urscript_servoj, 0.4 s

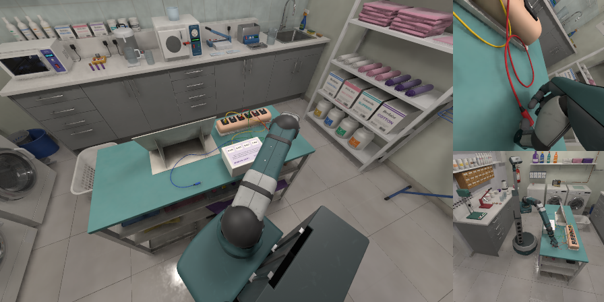R joints 72 71 62 8 -18, 289 -696 4, -16 -10 -98, 53 -85 0, 13, tips 18 27 106, 18 67 108, 6 43 74. Torso joints 668. Base. Head -44 50. Camera -4 120 815, 46 -44 -77, -69 -72 0
servoj([1.2584, 1.2386, 1.0881, 0.1469, -0.3063])
rq_move(222)
set_thumb([0.018, 0.027, 0.106])
set_index([0.018, 0.067, 0.108])
set_middle([0.006, 0.043, 0.074])
set_torso([0.668])
set_base([0.000, 0.000, 0.0000])
set_head([-0.7610, 0.8809])

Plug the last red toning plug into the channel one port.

servoj([1.2555, 1.2568, 1.0763, 0.1413, -0.3039])
set_thumb([0.017, 0.028, 0.106])
set_base([0.000, 0.000, -0.0002])
